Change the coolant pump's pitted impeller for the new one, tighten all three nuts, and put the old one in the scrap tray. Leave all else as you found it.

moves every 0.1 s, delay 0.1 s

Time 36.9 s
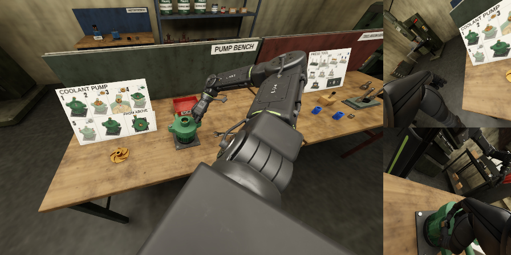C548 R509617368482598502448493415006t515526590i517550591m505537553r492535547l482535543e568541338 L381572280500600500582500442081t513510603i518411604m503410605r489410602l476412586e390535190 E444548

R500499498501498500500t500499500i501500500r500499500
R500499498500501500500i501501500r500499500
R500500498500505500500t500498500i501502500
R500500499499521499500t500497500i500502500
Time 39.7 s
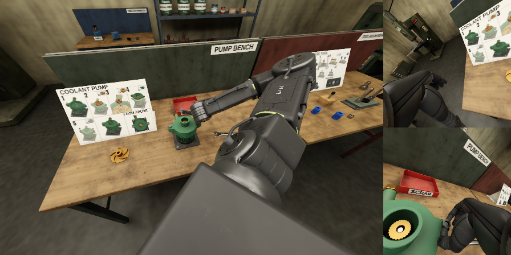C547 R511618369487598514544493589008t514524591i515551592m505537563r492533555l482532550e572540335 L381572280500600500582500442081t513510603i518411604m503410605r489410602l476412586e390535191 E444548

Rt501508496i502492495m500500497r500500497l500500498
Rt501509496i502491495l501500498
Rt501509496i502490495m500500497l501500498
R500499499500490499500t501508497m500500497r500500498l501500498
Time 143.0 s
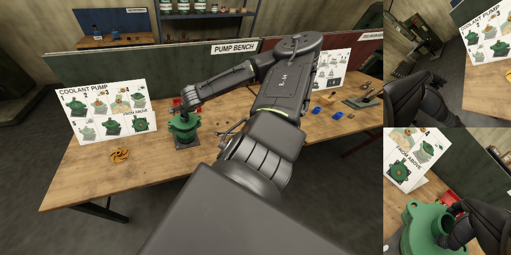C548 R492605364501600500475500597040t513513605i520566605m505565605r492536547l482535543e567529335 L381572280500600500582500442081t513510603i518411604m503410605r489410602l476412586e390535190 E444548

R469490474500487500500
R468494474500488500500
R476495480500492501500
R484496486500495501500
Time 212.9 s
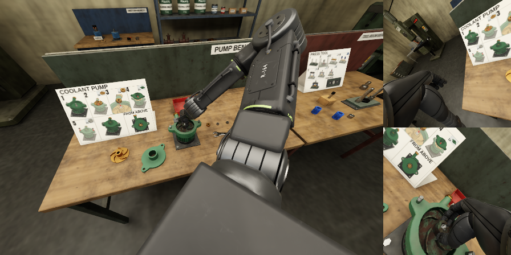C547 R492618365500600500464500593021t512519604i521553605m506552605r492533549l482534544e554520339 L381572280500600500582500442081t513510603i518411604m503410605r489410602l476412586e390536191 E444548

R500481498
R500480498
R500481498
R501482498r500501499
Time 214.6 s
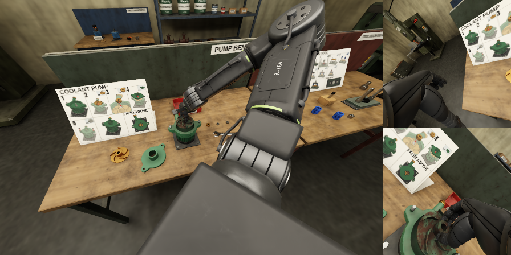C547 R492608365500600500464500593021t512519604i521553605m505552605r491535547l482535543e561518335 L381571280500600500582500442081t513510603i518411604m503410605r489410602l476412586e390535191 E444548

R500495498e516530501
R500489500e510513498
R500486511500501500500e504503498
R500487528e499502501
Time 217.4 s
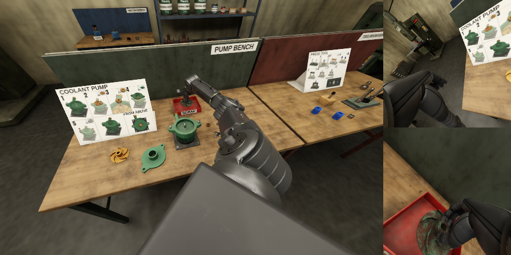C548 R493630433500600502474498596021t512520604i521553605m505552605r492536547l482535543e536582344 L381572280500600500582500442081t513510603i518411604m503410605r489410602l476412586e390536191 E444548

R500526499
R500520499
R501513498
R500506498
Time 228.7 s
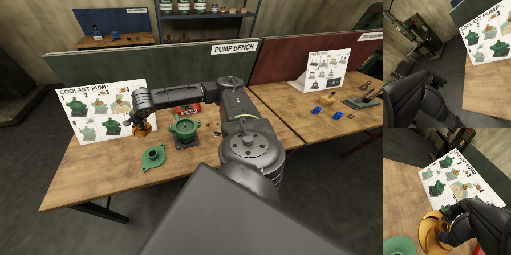C547 R445604349499600501429499571021t512521605i520554606m505554605r491535547l482535543e534562350 L381572280500600500582500442081t513510603i518411604m503410605r489410602l476412586e391535191 E444548

R566499520500516499500
R566498520500515499500
R565498520500515499500
R565499520500515499500
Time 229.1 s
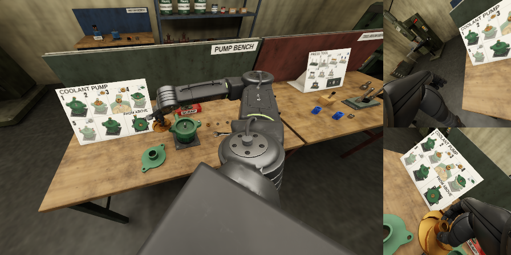C547 R467604356500600500443499582021t512521605i520554606m505554605r491535547l482535543e555556346 L381571280500600500582500442081t513510603i518411604m503410605r489410602l476412586e390535191 E444548

R563499519500516500500
R559500518500515500500
R543504513500512499500
R527508507500508499500
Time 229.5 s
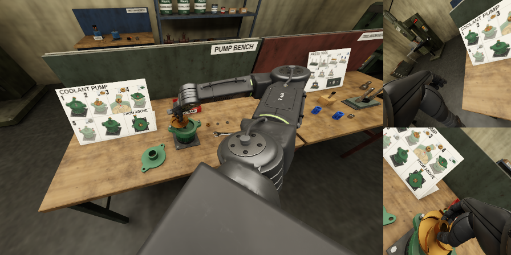C547 R488604363499600500458499591021t512521605i520554606m505554605r491535547l482535543e572548336 L381571280500600500582500442081t513510603i518411604m503410605r489410602l476412586e390535191 E444548

R512508502500505499500t504522493r500501500
hold
hold
hold
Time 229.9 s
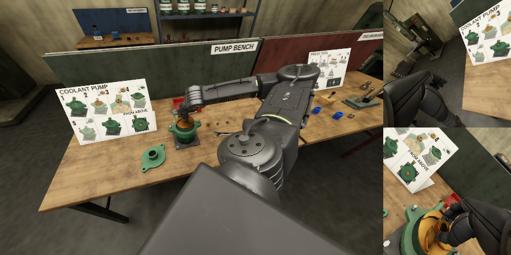C547 R492607364500600500464500593021t514521605i520554606m505554605r491536547l482535543e575546333 L381572280500600500582500442081t513510603i518411604m503410605r489410602l476412586e390535191 E444548

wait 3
R500498498
R500498497
hold
hold
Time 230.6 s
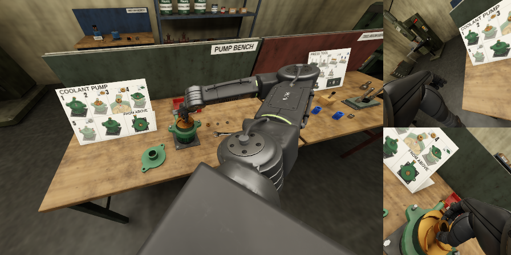C547 R492607364500600500464500593021t514521605i520554606m505554605r491536547l482535543e575546333 L381571280500600500582500442081t513510603i518411604m503410605r489410602l476412586e390535191 E444548

hold
R500501499500498501500t501523492m500492497
R500503500500497501500
R500506500500496501500
R500507500500496501500
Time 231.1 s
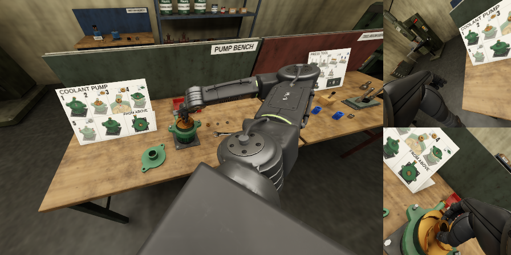C547 R492608364500600500462500593021t513521605i520554606m505555605r491536547l482535543e575546333 L381571280500600500582500442081t513510603i518411604m503410605r489410602l476412586e390535191 E444548

R500508499
R500508499
R500508498
R500507499
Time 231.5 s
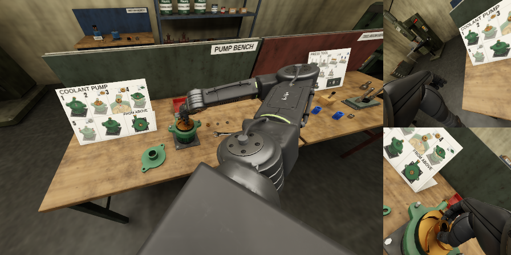C547 R492611365499600500459500591021t512522604i520555606m506555605r491536547l482535543e575546333 L381571280500600500582500442081t513510603i518411604m503410605r489410602l476412586e390535191 E444548

hold
Rt503522493
R500499498
hold
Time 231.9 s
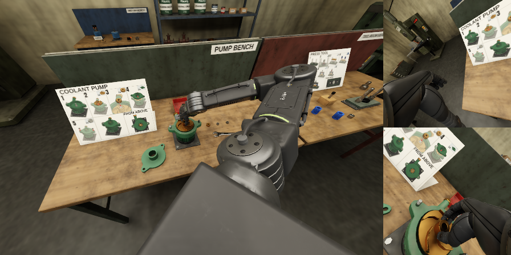C547 R492613365499600500459500591021t512521604i520555606m506555605r491536547l482535543e575546334 L381571280500600500582500442081t513510603i518411604m503410605r489410602l476412586e390535191 E444548

hold
hold
R500502499
R501506499
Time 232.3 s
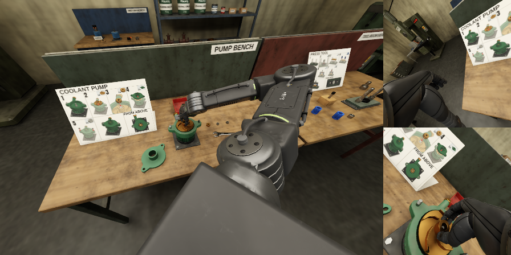C547 R492614365499600500459500591021t513521605i520554606m506555605r491536547l482535543e574546334 L381571280500600500582500442081t513510603i518411604m503410605r489410602l476412586e390535191 E444548

R501510499
R502511500
hold
R501503499
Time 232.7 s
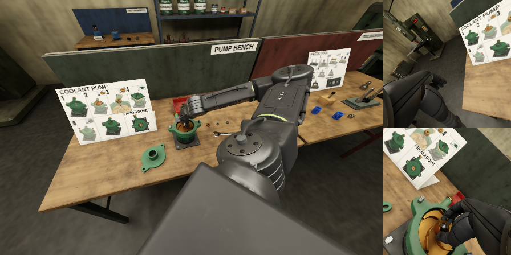C547 R492617365499600500459500591021t513521605i520554606m506555605r491536547l482535543e574547335 L381571280500600500582500442081t513510603i518411604m503410605r489410602l476412586e390535191 E444548

hold
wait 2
Rt501511497i499493498m500496498
R500499499501501500500t500499500i500499500m500499500
Ri500501500m500501500
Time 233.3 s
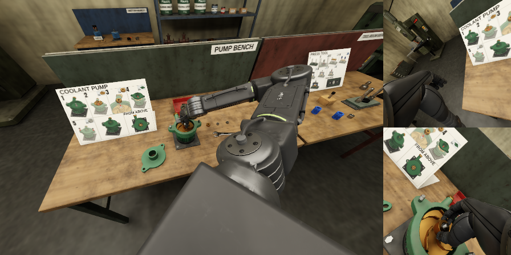C547 R492618365499600500459500591021t513521605i521555606m506555605r491536547l482535543e574547335 L381571280500600500582500442081t513510603i518411604m503410605r489410602l476412586e390535191 E444548

Rt500499500i500502500m500502500
Rt500499500i500503500m500503500
Rt500498500i500503500m500503500
Rt500493500i499509500m500508500r500500501l500500501
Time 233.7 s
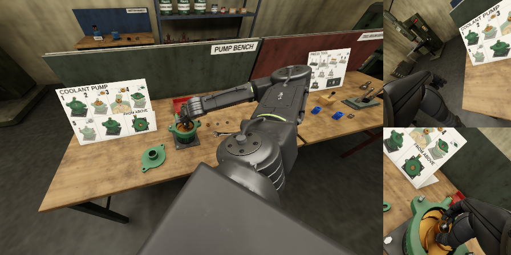C547 R492618365499600501460499592027t513518605i521557606m506557605r491536547l482535543e573547335 L381571280500600500582500442081t513510603i518411604m503410605r489410602l476412586e390535191 E444548

Rt500492500i499510500m500509500r500498505l500498504
Rt500495500i499507500r500499504l500499503
Ri500503499
Rt500501500r500498503l501499503
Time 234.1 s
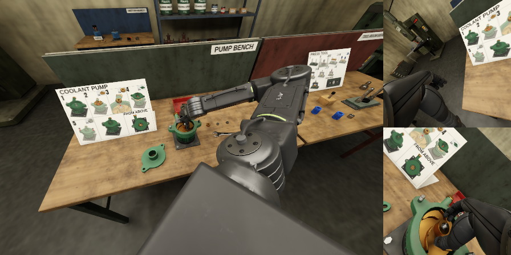C547 R492618365499600501460499592043t513511605i520567606m506566605r491535551l481534546e573547335 L381571280500600500582500442081t513510603i518411604m503410605r489410602l476412586e390535191 E444548

R501495498r500498503
R501490498r500499503l501499503
R500483498
R500479499
R502477500t500502499i500499500m500499499r500501501
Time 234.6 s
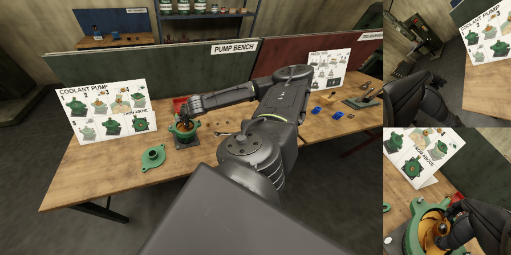C547 R492615365499600501460499592042t513512605i520567605m506567605r491533555l482532550e574546334 L381571280500600500582500442081t513510603i518411604m503410605r489410602l476412586e390535191 E444548

R506477503t500509499i499496500m500495499r500501500
R517482511t500502500i500499500m500499500r500500501
R532489522t500509499i500495500m500495500r500500499l500500499
R545495532t499497500i501500500m500501500r500500501l500500501
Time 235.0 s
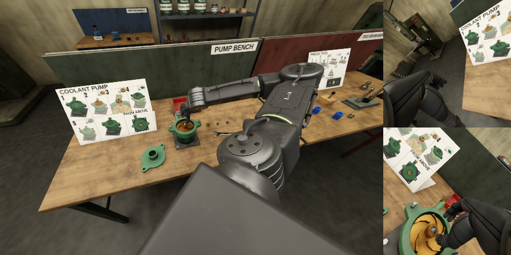C547 R494608366499600501460499592034t513517604i520565605m506564605r492534555l482533550e577544332 L381571280500600500582500442081t513510603i518411604m503410605r489410602l476412586e390535191 E444548

R553498537m500501500e521484475
R554502538500500500500i500502500r500500501l500500501e516486479
R553508537e512491484
R547522532500500499500
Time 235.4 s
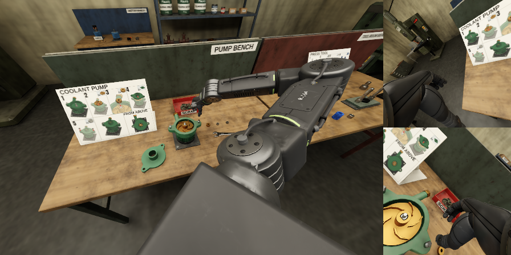C547 R510608378499600500459499591036t512515604i520564605m506564605r492534556l482532551e584539324 L381572280500600500582500442081t513510603i518411604m503410605r489410602l476412586e390535191 E444548

R538537525
R528550517
R519557510
R512553505
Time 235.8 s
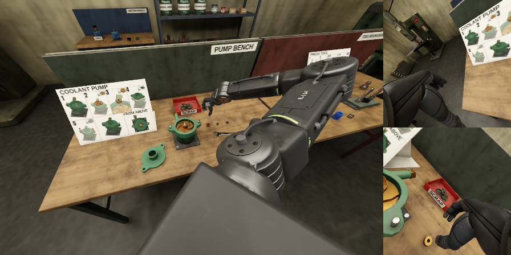C547 R524619388499600500459500591038t512515604i520565605m506565605r492534556l482532551e584539323 L381572280500600500582500442081t513510603i518411604m503410605r489410602l476412586e390536191 E444548

R506542501
R503527499501500499500
hold
R500504499
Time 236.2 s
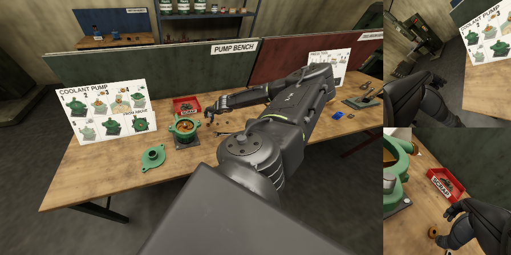C547 R527635389500600500459500591038t512514604i520565605m506565605r492534556l482532551e580545328 L381572280500600500582500442081t513510603i518411604m503410605r489410602l476412586e390536191 E444548

hold
R500500499
hold
R500500498
R500505498
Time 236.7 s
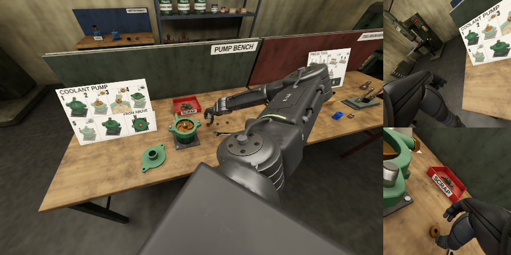C547 R527636390500600500459500591038t512514604i520565605m506565605r492534556l482532551e580545328 L381572280500600500582500442081t513510603i518411604m503410605r489410602l476412586e390536191 E444548

R500510498
R500515499
R501518499
R500517499
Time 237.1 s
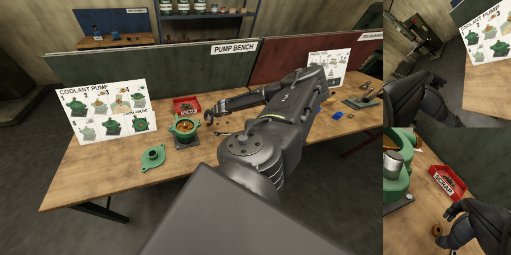C547 R527639389500600500459500591038t512514604i520565605m506565605r492534556l482532551e579546330 L381572280500600500582500442081t513510603i518411604m503410605r489410602l476412586e390536191 E444548

R500515499
R500509499
hold
hold
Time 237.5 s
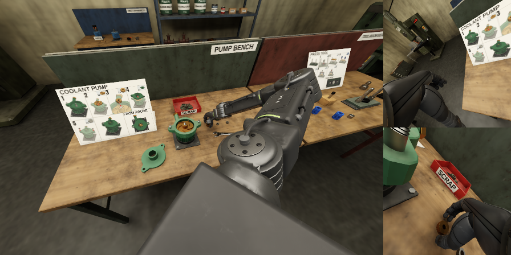C547 R527644389500600500459500591038t512514604i520565605m506565605r492534556l482532551e577549331 L381572280500600500582500442081t513510603i518411604m503410605r489410602l476412586e390536191 E444548

Rt500503500i500497500m500498500
Rt500505500i500495500m500495500
Rt500505500
Rt500504500i500495500m500496500
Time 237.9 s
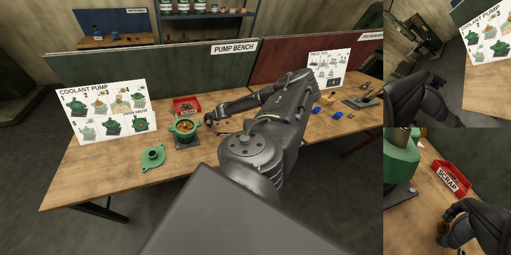C547 R527645389500600500459500591031t512518604i520561605m506561605r492534556l482532551e577549332 L381572280500600500582500442081t513510603i518411604m503410605r489410602l476412586e390536191 E444548

Rt500504500i500495500m500496500
Ri500495500m500496500
Rt500504500i500495500m500496500
Rt500499500i500497500m500495500
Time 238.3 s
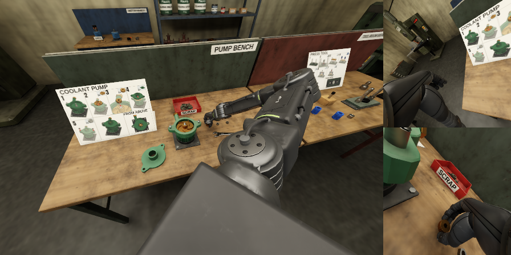C547 R527645389500600500459500591023t512521604i520556605m506556605r492534556l482532551e577549332 L381572280500600500582500442081t513510603i518411604m503410605r489410602l476412586e390536191 E444548

Ri500501500
R500497498t501504499i499498499m500499499l500500499
R500495498t501512498i499495499m499498499r500500498l500500498
R500490499t501514497i499494499l501500498
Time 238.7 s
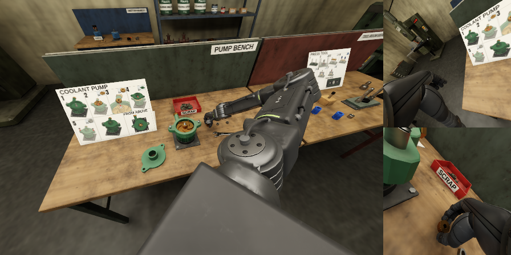C547 R527644389500600500459500591022t513520604i520555605m506555605r492534556l482532550e577549331 L381572280500600500582500442081t513510603i518411604m503410605r489410602l476412586e390536191 E444548

R500486499t501511498m500497499r500500497l501501498
R500485499i499493498m500495498l501501498
R501488499t501510498i499492498r500500498l501500498
Rt501511497r500500498l500500498
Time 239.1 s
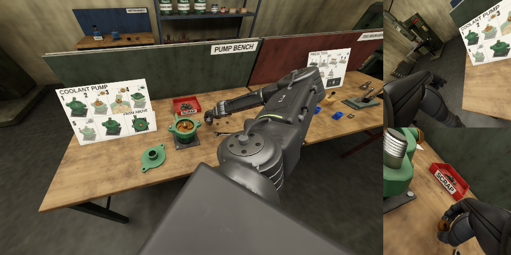C547 R527640389500600500460500591020t513522605i520555606m505555605r492534553l483533547e579547330 L381572280500600500582500442081t513510603i518411604m503410605r489410602l476412586e390536191 E444548

R500496499r500500498l500500498
Rt501512497r500500498l500500498
Rr500500498
Rt501513497r500500498l500501498
Ri499492498r500501498
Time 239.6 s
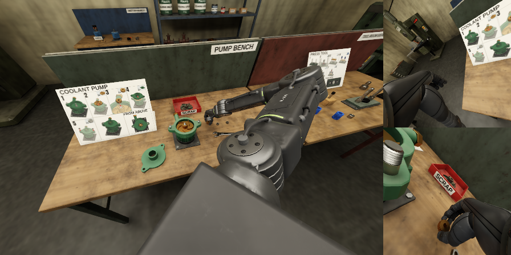C547 R527639389500600500459500591020t512522604i520555606m505555605r492534550l482533545e579546330 L381572280500600500582500442081t513510603i518411604m503410605r489410602l476412586e390536191 E444548

R500497498500499500500t501513496m500495498
R500493498500496500500r500501499l500501499
R499486498500491500500t501514496r500501499
R499477497500485500500i499491497m500494498
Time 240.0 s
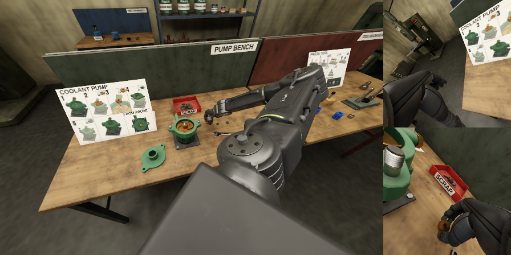C547 R527638389500600500456500590020t512523604i520555606m505555605r492535548l482535543e579545329 L381572280500600500582500442081t513510603i518411604m503410605r489410602l476412586e390536191 E444548

R498470497500481500500e499475497
R497466497500478500500t502515496r499501499e495468498
R495465498500478500500e496473497
R495462498501477500500e505486491
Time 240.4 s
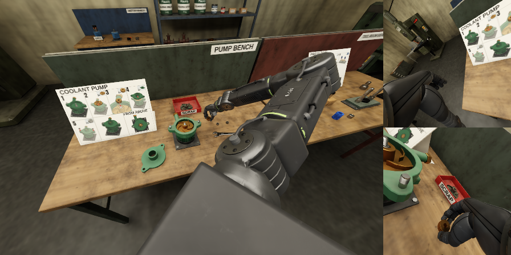C547 R526627389501600500436501577019t512523604i521554605m506555605r491536547l482535543e579536328 L381572280500600500582500442081t513510603i518411604m503410605r489410602l476412586e390535191 E444548

R493456497500471501500e516503484
R491451493500465501500e519515484
R484454487499460502500
R476463480499458502500
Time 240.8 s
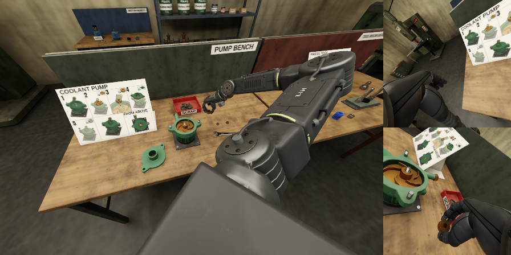C547 R523613387501600501413501549019t512523604i521554605m506555605r491536547l482535543e584538323 L381572280500600500582500442081t513510603i518411604m503410605r489410602l476412586e390535191 E444548

R466477473499458501500
R457488468499458501500
R453496464499459500500
R451499463499459500500
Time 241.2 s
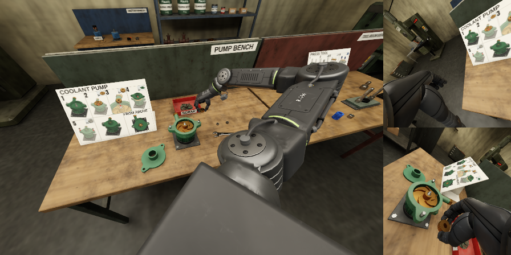C547 R512607379500600501400500509019t512523604i521554605m506555605r491536547l482535543e583542325 L381572280500600500582500442081t513510603i518411604m503410605r489410602l476412586e390536191 E444548

R452499463500460500500
R456499466500462500500
R465503473499467500500
R475507480499473500500t504515496i498491497
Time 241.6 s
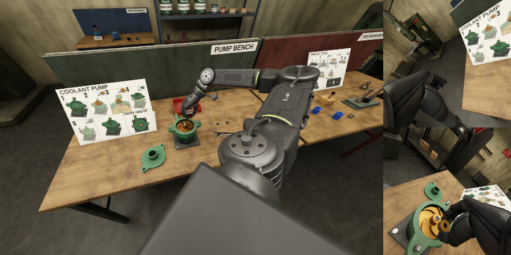C547 R497608368500600501407501463019t512523604i521554605m506555605r491536547l482535543e575547333 L381572280500600500582500442081t513510603i518411604m503410605r489410602l476412586e390536191 E444548

R486510488499480500500
R494510493500487501500
R498507497
R500503498
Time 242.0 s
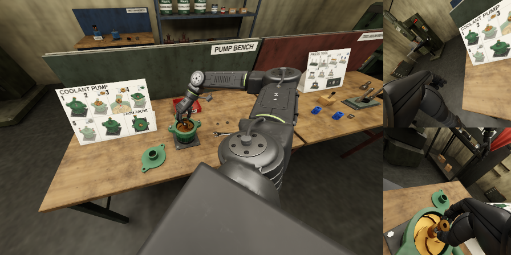C547 R492611364500600500418500443019t514522604i520554605m506554605r491536547l482535543e569550338 L381572280500600500582500442081t513510603i518411604m503410605r489410602l476412586e390535191 E444548

hold
hold
R500501499499500498500t501515496
R500503499498500497500
R501505499
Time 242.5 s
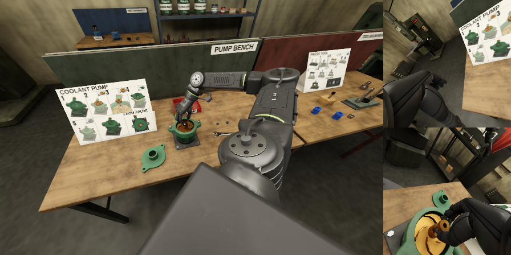C547 R492612364500600500418500443019t514522604i520554605m506554605r491536547l482535543e568550339 L381572280500600500582500442081t513510603i518411604m503410605r489410602l476412586e390535191 E444548

R501506499
hold
hold
hold
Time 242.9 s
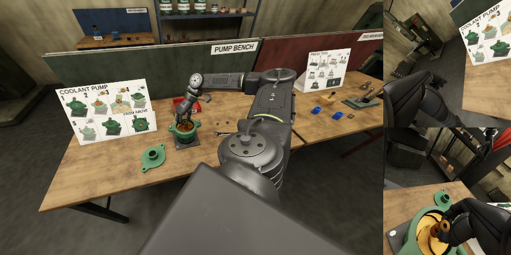C547 R492614364502600498418501442019t513522604i520554605m506554605r491536547l482535543e567551340 L381572280500600500582500442081t513510603i518411604m503410605r489410602l476412586e390535191 E444548

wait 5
Re497500502
Re498499501
R500500498500505500500
R500500498500523500500e508478494 Le501500501
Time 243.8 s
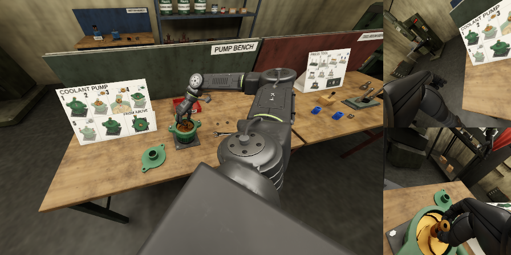C547 R492614364502600498418501443019t513523604i520554605m505554605r491536547l482535543e567551340 L381572280500600500582500442081t513510603i518411604m503410605r489410602l476412586e390535191 E444548

R500500498500541500500
R500500499499556500500
R499499500498560500500
R500500500498553501500
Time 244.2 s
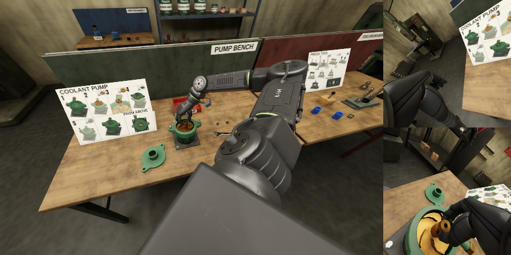C547 R492614364502600497403501476019t511523604i520554605m506555605r491536547l482535543e571542337 L381572280500600500582500442081t513510603i518411604m503410605r489410602l476412586e390535191 E444548

R501500500498546502500
R501500500498540502500
R501499499498534502500e479461500
R500499497497529502500
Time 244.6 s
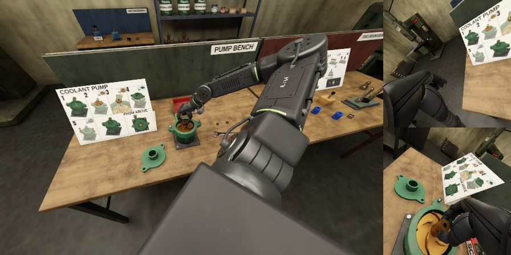C547 R492614365499600495406501534019t513523604i521555605m506554605r491536547l482535543e570528334 L381572280500600500582500442081t513510603i518411604m503410605r489410602l476412586e390535192 E444548

R500499497498527503500e509509497
R500499499499526503500
R501500499499533502500
R501500498499543503500
